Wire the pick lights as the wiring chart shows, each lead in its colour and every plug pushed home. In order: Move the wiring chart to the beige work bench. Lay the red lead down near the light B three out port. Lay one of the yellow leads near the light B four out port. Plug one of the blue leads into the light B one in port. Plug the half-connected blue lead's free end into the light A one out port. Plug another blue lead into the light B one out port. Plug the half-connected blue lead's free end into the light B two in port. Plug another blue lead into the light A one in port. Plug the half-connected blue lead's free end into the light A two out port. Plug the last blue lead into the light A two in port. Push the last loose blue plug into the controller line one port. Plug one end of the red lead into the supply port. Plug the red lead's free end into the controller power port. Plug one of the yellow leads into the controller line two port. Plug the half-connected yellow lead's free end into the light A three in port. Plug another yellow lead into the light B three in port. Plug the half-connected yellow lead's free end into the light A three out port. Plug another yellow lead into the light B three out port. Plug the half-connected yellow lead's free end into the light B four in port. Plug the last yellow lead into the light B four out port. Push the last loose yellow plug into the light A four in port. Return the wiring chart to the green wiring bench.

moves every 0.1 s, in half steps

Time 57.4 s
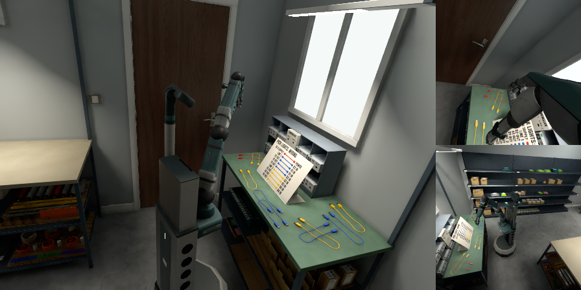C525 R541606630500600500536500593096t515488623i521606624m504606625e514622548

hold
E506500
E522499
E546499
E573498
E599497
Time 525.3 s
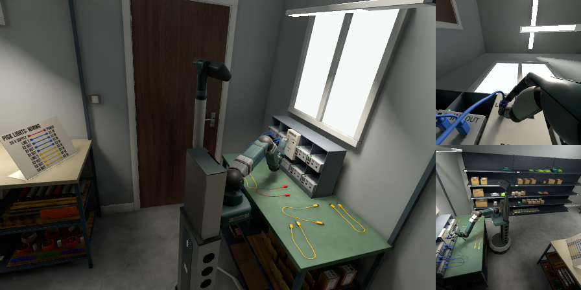C525 R643664655550484585502402481002t515533625i516555626m506545563e582637563

R499498504
R499502504
R500504503
R503504500
R504504495
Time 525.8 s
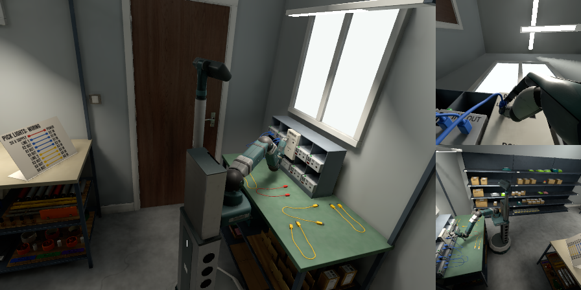C525 R643664655550484585501402481000t514535624i517554626m506545563e582638564

R504500495
R504498498
R505498504
R505498504
R506500502
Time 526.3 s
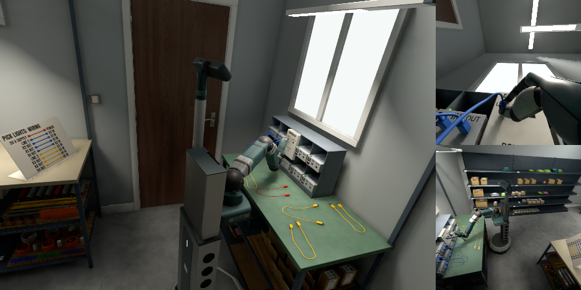C525 R643664655550484585502402481000t514535624i517554626m506545563e582638564

hold
hold
hold
hold
hold
R506500502t504521492i503481491
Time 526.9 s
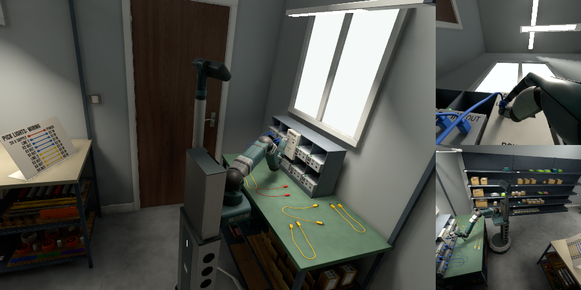C525 R643664655550484585502402481001t514534625i517554626m506545563e582638564

R506498505t506533485i506470484m500499501
R507496504500502500500t507539480i507464478
R509494502i506463477
R510496498
R511498496m500501499
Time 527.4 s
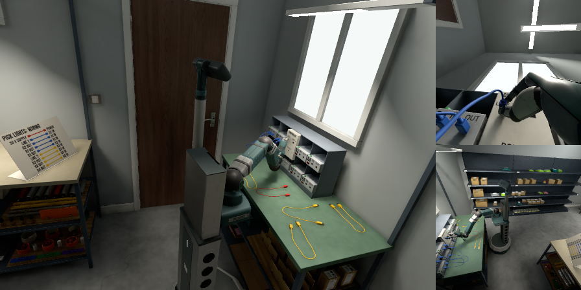C525 R644664656551485585501402481000t515534624i517555626m506544564e583638564

R513502498
R513504500
R513506503
R513506506
R515502507
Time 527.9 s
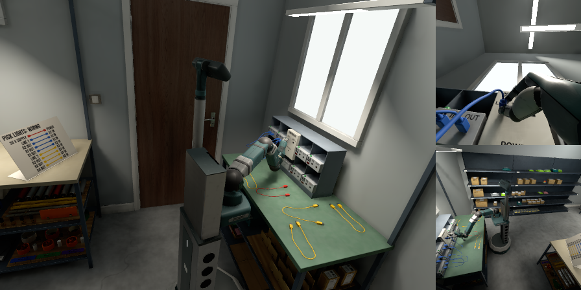C525 R644664656551484585501402481001t516535624i517555626m506545563e583640564

R516500509
R519498506500502500500
R520498501
R518500500500502500500
R517500501
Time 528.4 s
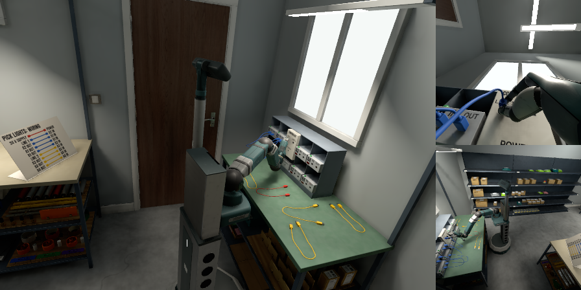C525 R646664656551484584501402481001t516535624i517555626m506545563e583640564

hold
R517502501
hold
hold
R508500499
R498500499500500500500
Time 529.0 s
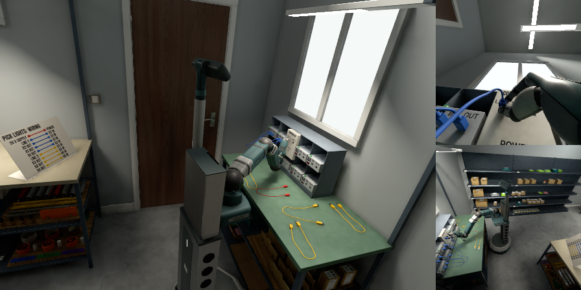C525 R646664656551484584501402481001t517535624i517555626m506545563e583640564

R496498499
R494498498
hold
hold
R494498498500498500500
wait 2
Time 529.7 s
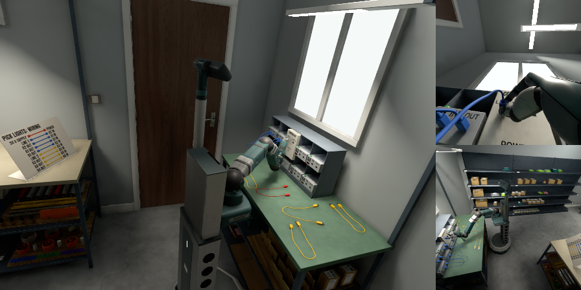C525 R645664656551484584501402481001t515535624i516555626m506545563e583639564

R497498497
R497500497500500500500t505530487i506470484
Rt502511497i502489496
R497502497t500499500i500501500
R495502490t500497500i500503500
R491504482t500495499i499504499
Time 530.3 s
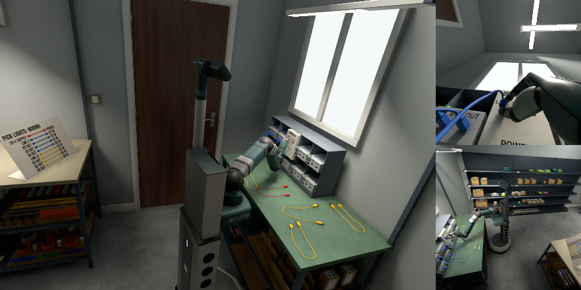C525 R645664656551484585501402481004t514533624i516559627m506545563e583639564

R488506471t501488499i499511498m500498504
R484508460500502500500t501493500i499512498m500499504
R479510451i499508500m500500506
R479510448501502498500t500501501i500501501m500500503
R484508460501502498500m500500506
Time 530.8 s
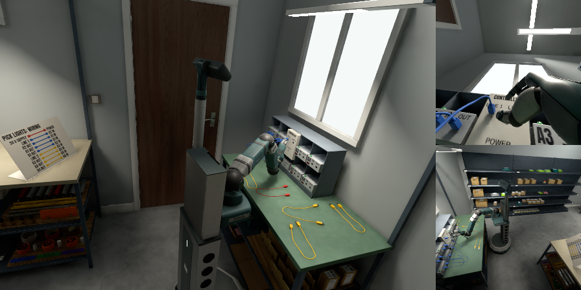C525 R640667644552484584501402481018t515525624i515570625m506544568e583632561

R491506477t500501500m500501503
R498502490m500500502
Rm500500502
Rm500499503
Rm500500502
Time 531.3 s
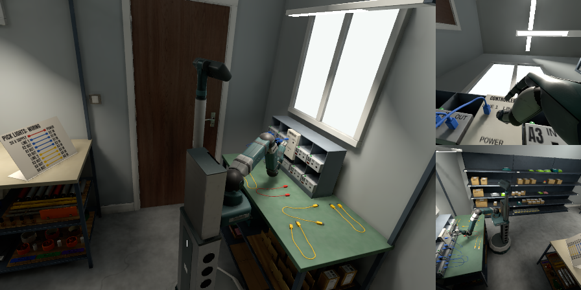C525 R639667641553484583501402481016t515526624i515569626m507544572e583631561

R497498495499500502500t500496500i500503500m500500501
R481496476495500503500
R465492455493500505500
R454488443492500506500
R449490436489500509500
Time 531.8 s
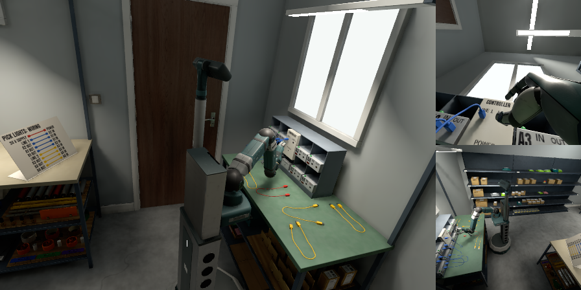C525 R632666633554490584504401486021t515522624i515571626m507544574e580622557

R446490431487502510500
R446492431484504507500
R455500438476508503500
R467510446467514501500
R483522459456518496500
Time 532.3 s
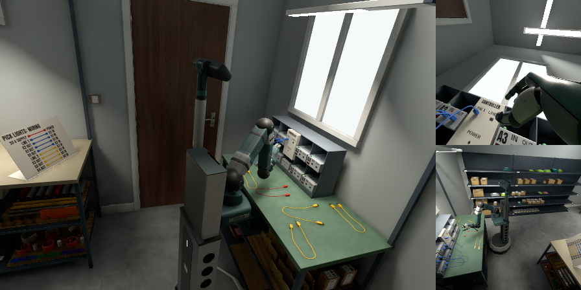C525 R620667615559510580509401506021t515522624i515571626m507544574e573605548

R495534469444522492500
R504544477435522487500
R510548479431518483500
R513550482429514482500
R513552482426510482500
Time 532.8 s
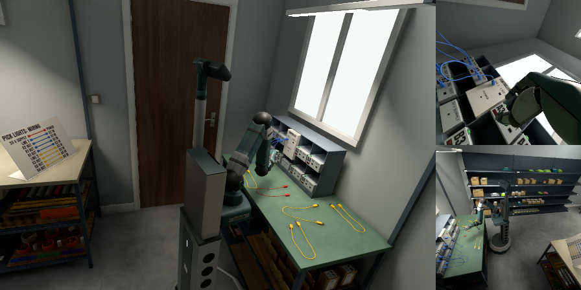C525 R622680607575541551502420560021t515522624i515572626m507544574e567595539

R511554481426504482500
R511554478426500482500
R514552478426494482500
R515552479426490485500
R514556480435488487500
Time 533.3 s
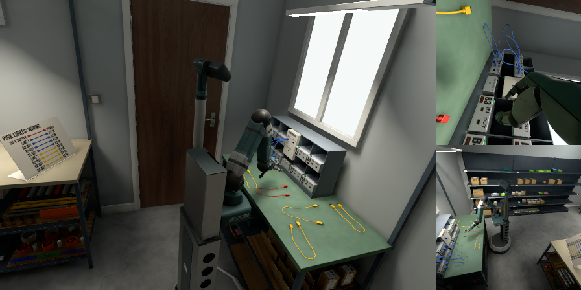C525 R626695601584551520490478597021t515522624i515572626m507544574e564591534

R516560485445486490500
R516564490460490495500
R515564497477494496500
R514558502490498499500
R512550502
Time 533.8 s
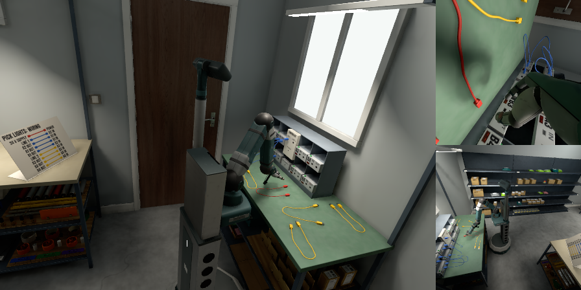C525 R630712598586550510482511598021t515522624i515572626m507544574e570597540

R507532501
R503516500
R500506500500500500500
hold
hold
hold
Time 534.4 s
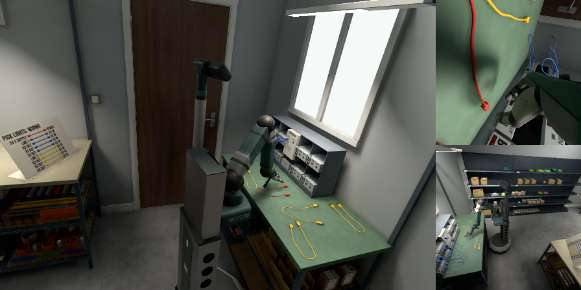C525 R631717598586551510483511598021t515522624i515572626m507544574e573601543

R510508501500502500500
R520518501502504501500
R526526501502504501500
R527528502501504498500
R526528501501504498500
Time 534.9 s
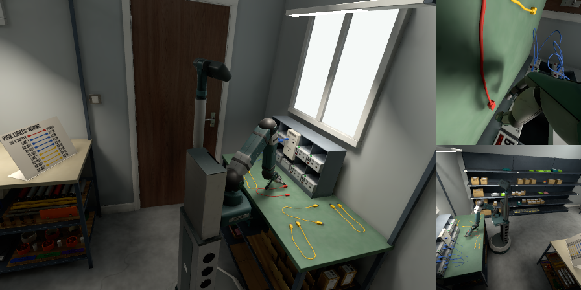C525 R636722599586551508486510598021t515522624i515572626m507544574e577606545

R523526501
R517522501500502500500
R513518500502502501500
R508514499
R506510500500500500500
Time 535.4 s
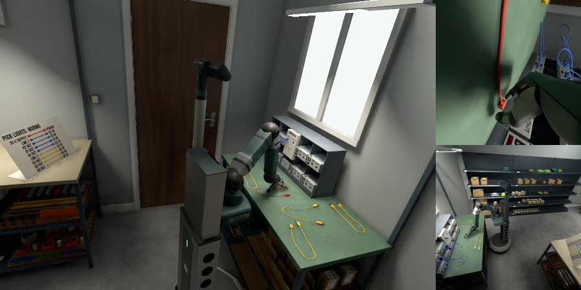C525 R641728599586551506488509599021t515522624i515572626m507544574e582611547

R503506500
R500502500500500500500
Rt500506500i500494500
hold
Ri500493500
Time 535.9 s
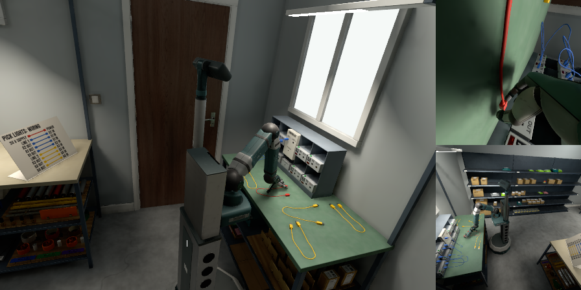C525 R641728599586551506488509599015t515526624i515568626m507544574e582612548

Rt500504500i501493499
Rt500504500i501493499
Rt500504500i501493500
Rt499504500
Rt500502500
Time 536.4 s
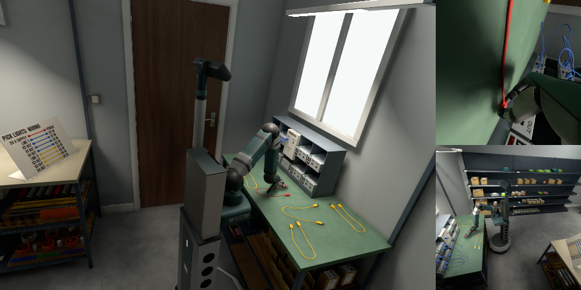C525 R641728599586551506488509599006t515531625i516560626m507544574e582612548

Rt500508498i501492497m500500499
Rt502515495i503485494m500500497
Rt501510497i501490496
Rm500500497
Rm500500497
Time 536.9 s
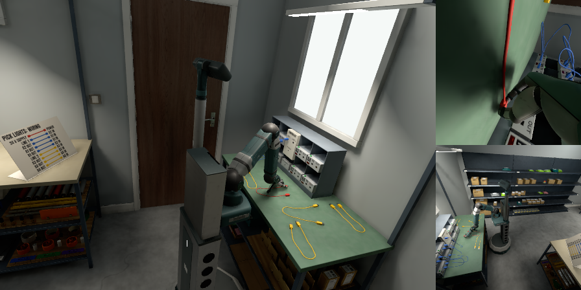C525 R641729599586551506488509599004t515532624i516559625m507544571e582612548

Rm500500497
Rm500500497
R500498500m500500497
R500488500
R498472499m500500497
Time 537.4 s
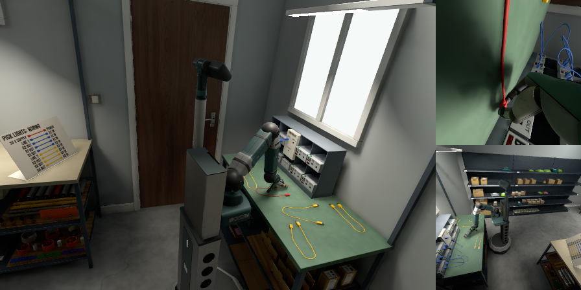C525 R641727599586551506488509599004t515532624i516559625m507544566e581611547

R493446496
R485422493m500500497
R478402489501498498500
R475390489501496496500t502510497i502490496m500501498
R474386488502494488500t501512496i502487495
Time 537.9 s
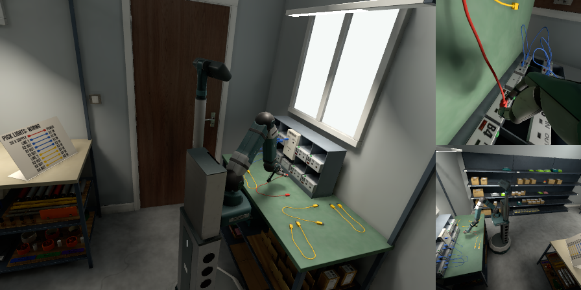C525 R636702597587548508486509599005t516532624i516559625m507545563e570595536

R473384485504494483500t502514495i503485494
R475384484508492475500t501516494i503483493
R475382486512492468500t502518493i504481492
R476382488511492465500t502520493i504479491
R479382487511492462500
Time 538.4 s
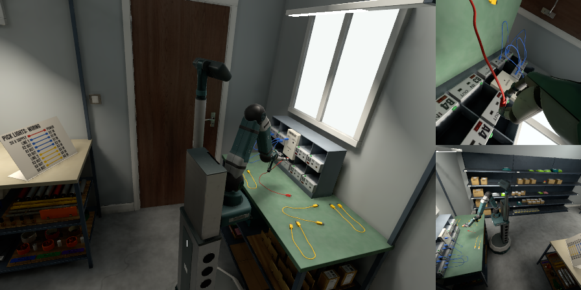C525 R629669594596522518480505598001t514535623i527557625m507545562e552581519

R481382489510494464500i497478490
R485384493509496468500t507518493i491480490
R491380495508498475500t511513496i492483492
R495380496507500480500t513515495i498481491
R498378496506500484500t512516495i501483493
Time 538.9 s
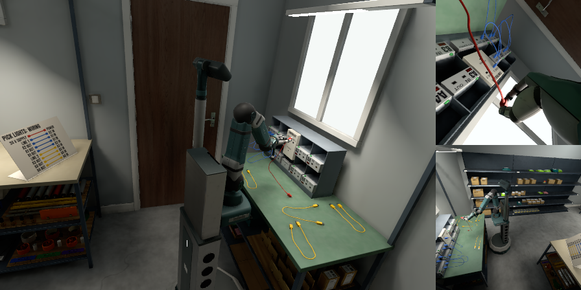C525 R626639592598498522478503598001t515534624i517556625m507545562e538577502

R500376500503500487500t507520492i502482492
R500380500503500490500t502518494i502485494
R498388499503500490500t499520493i502482492
R498406499503500490500t499521492i504481492
R498424499504500493500
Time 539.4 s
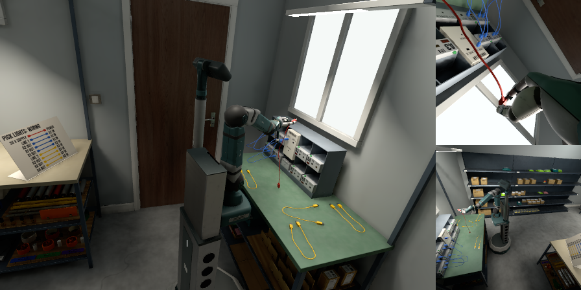C525 R625605592597486521479502598002t519534624i523557625m507545562e527577490

R500450500501500496500i501479491
R500474500500500497500t503514495i493483492
R500490500501500498500t507506498i489491496
hold
Ri497490496
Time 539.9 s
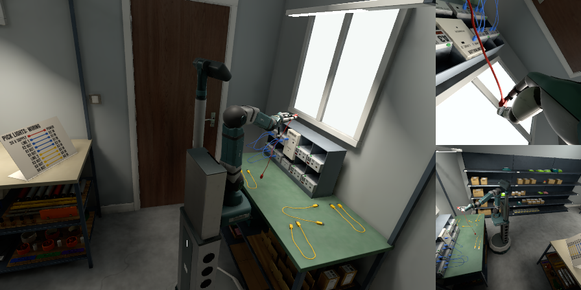C525 R625600592597485521479502598005t519531624i516557625m507545562e526577488

Rt503511497i500492497
hold
Rt499511497
hold
hold
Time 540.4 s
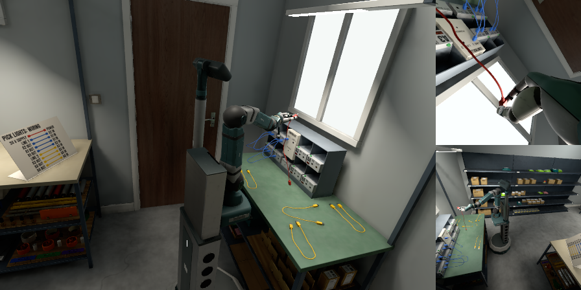C525 R625600592596485521479502598005t519532624i516558625m507545562e526577488

hold
hold
hold
hold
Rt499510498i502490497
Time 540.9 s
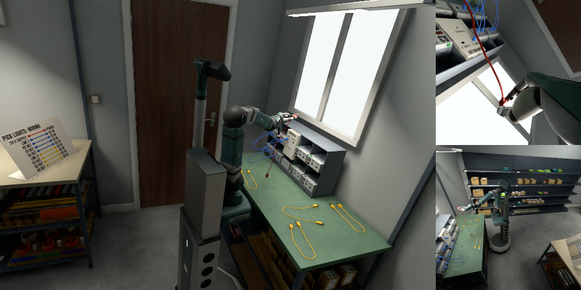C525 R625600592596485521479502598005t519532624i516559625m507545562e526577488

hold
R511500496500502500500
R539502494500508500500
R560508491500512500500
R566520490500512500500
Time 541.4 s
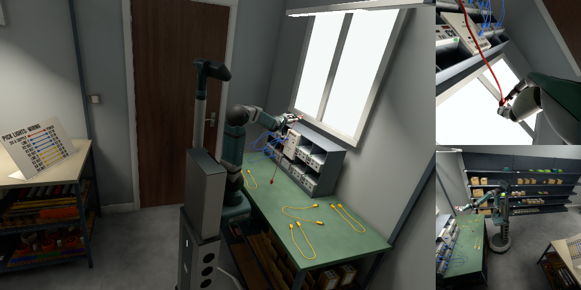C525 R634601590598485516484502599005t517533625i516559626m507545562e528577492

R552532492500510500500t500510497
R528546495t500512496i501488495
R508558499499502502500t500510497i501490497
R487566502499498504500
R471570507498494509500
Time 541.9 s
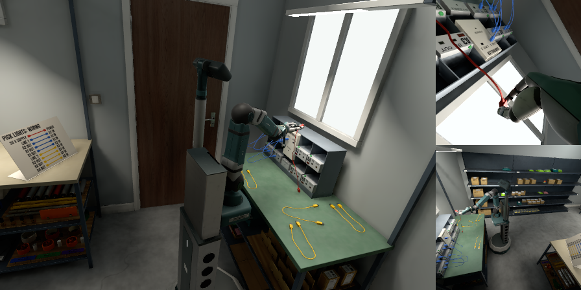C525 R637616590598487514486503599004t517533624i516559626m507545562e535576499

R457568511497492516500
R447568516496490520500
R442568519495488522500i502489496
R439566519492488525500t500513496i502486495
R438566518491488526500t501516495i503484494
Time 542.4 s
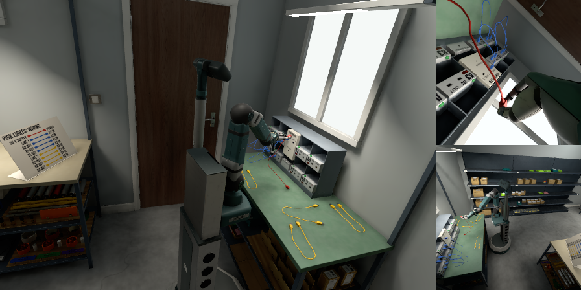C525 R623636595597508524476504597004t516533624i516558625m507545562e534576498

R436566519492488525500t501518494i503482493
R435568521492488525500t502520492i504480491
R436570522489488525500t502522491i504478490
R439568522489490525500
R446568520492492522500
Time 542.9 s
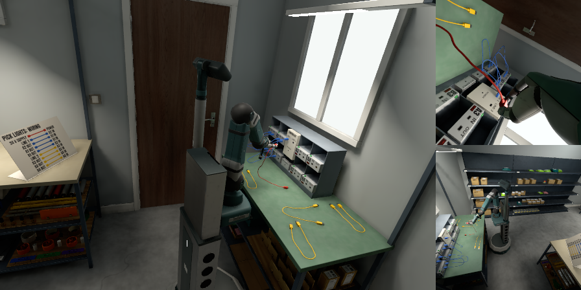C525 R607653599590529531466505594003t515533624i517558625m507545562e535576499

R458574519495494522500
R470578519497498521500
R487582518502502520500
R503586518507506516500t503520493i504480492
R516588521510508516500t502516495i503484494
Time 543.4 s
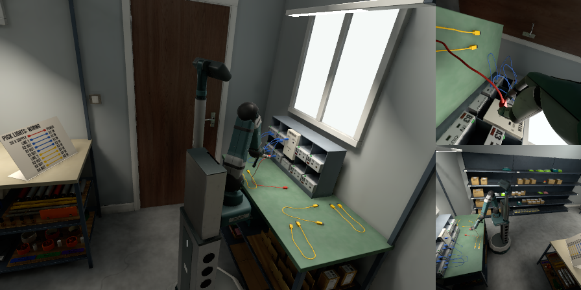C525 R602678605583546531466497594003t515533624i521558626m507545562e544579515

R528584526510510513500t502511497i500489496
R540578537509510511500t503510498
R551572551511510509500t504513496i499487495
R560566565510508506500t504517494i501485494
R567562573509506502500t503519493i502483493
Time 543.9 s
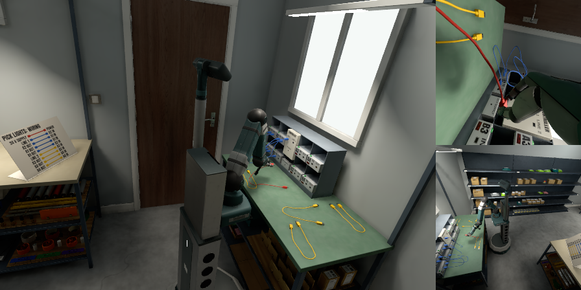C525 R616699618581551528475486596004t517532624i516558625m507545562e560592540

R568556574509506502500t503521492i504481492
R565550574509506502500t502522492i504479491
R558542571
R550534564503502500500t503522492i501478490
R542524559
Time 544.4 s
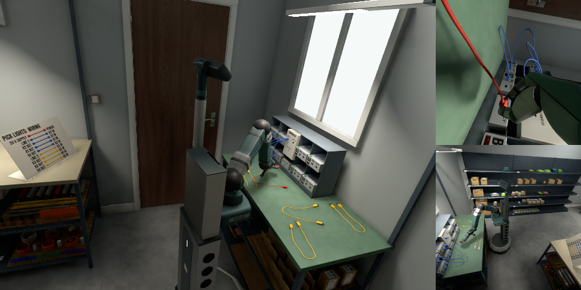C525 R631711635582551528479481596004t516533624i518558625m507545562e571611555

R532518551
R525512542
R518506531
R510502519
R503500508502500501500t503517494i503484493
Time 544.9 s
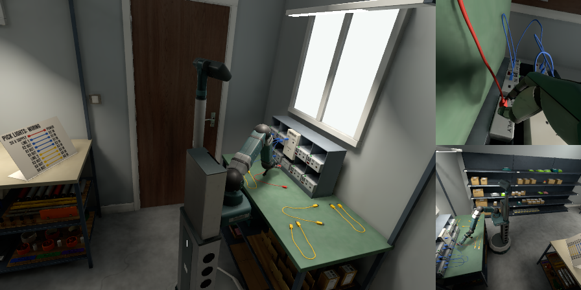C525 R638715645582551528479481596004t516533624i516558625m507545562e574619559

Rt502510497i502490497
Ri501491497
Rt501510497
R500500500
hold
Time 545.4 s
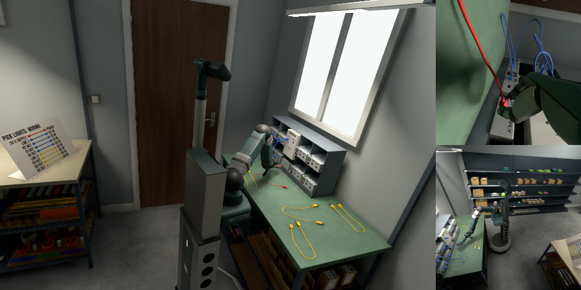C525 R638715645581551528479480596004t517533624i516559625m507545562e574619559

R503498503492498501500
R512496508473496504500
R517494511459494505500
R518492513454492508500t500511497i502488496
R518492513455490509500t500514496i502485495
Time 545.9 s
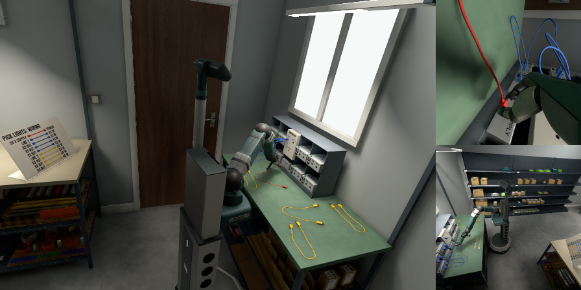C525 R641714647578561515474509596004t517533624i516558625m507545562e574617558

R517492511459490507500t501516494i503483493
R513496509468492507500t501519493i503481492
R509498505479494506500t502521492i504479491
R504498501489498504500i504480491
Rt501514496i503487495
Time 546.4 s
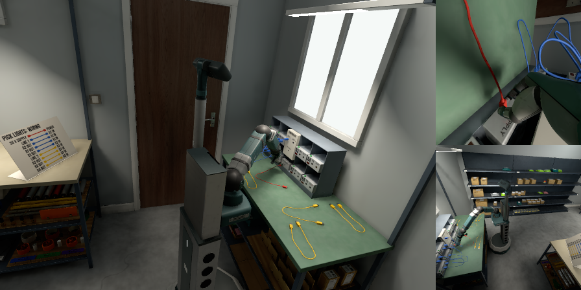C525 R644713649574567506468528591004t516533624i519558625m507545562e575620559

Rt500509498i500490497
Ri498490496
Rt502510497
hold
hold
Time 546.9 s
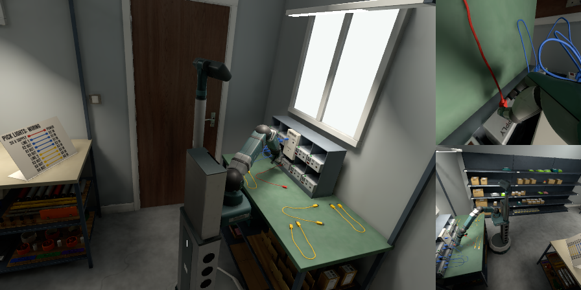C525 R644713649574567506468527591005t516532624i516558625m507545562e575620559

hold
R500502503
R502502504
R503502505
R505502504
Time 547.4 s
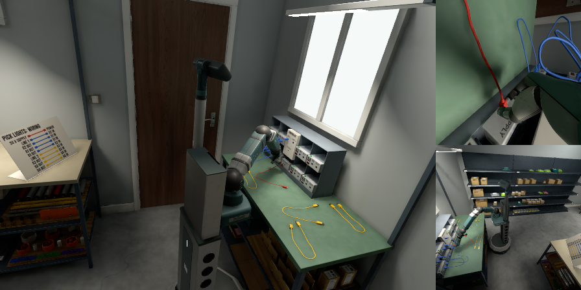C525 R644714649574567506468527591005t516532624i516558625m507545562e575621560

R505500504
hold
R503500500
R503500497
R503496500
